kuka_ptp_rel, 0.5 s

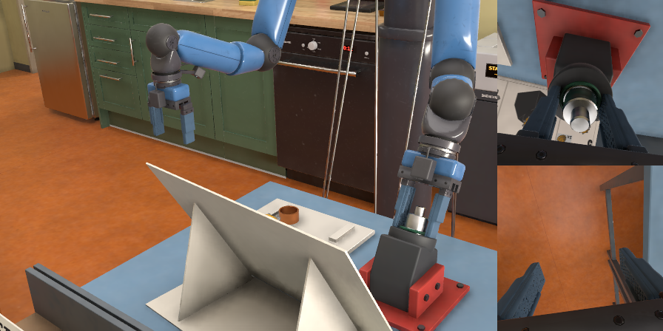R joints 6 20 93 0 -113 -6, 543 -261 929, 0 0 -100, 0 100 0, 94. L joints 24 13 94 12 -79 -23, 586 388 906, 50 0 -87, 0 100 0, 49. Torso joints 725. Camera 1464 814 1449, -68 -62 -40, -65 75 -6

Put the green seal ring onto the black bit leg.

R: PTP_REL {A1 0.03, A2 -0.05, A3 0.10, A4 0.02, A5 -0.03, A6 -0.03}
L: PTP_REL {A1 0.02, A2 -0.36, A3 0.76, A4 -0.01, A5 -0.37, A6 0.06}
L: GRIP(64.3)
